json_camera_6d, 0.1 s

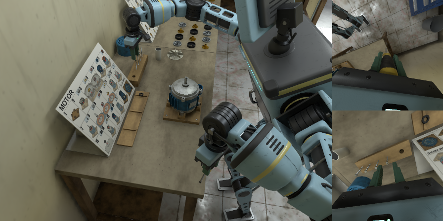R -159 -285 1332, -1 67 74, -34 70 -63, 28. L 130 165 757, 0 67 74, -71 52 -48, 29. Base. Camera 927, 1 -67 -74
{"right": {"position": [-0.159, -0.285, 1.332], "rotation": [0.939, 0.258, -0.226, -0.343, 0.695, -0.632], "gripper": 0.028}, "left": {"position": [0.130, 0.165, 0.757], "rotation": [0.707, 0.524, -0.474, -0.707, 0.521, -0.478], "gripper": 0.029}, "base": [0.000, 0.000, 0.000]}

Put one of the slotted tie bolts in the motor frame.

{"right": {"position": [-0.160, -0.274, 1.346], "rotation": [0.940, 0.258, -0.225, -0.342, 0.695, -0.632], "gripper": 0.024}, "left": {"position": [0.130, 0.165, 0.757], "rotation": [0.707, 0.524, -0.474, -0.707, 0.521, -0.478], "gripper": 0.000}, "base": [0.000, 0.000, 0.000]}
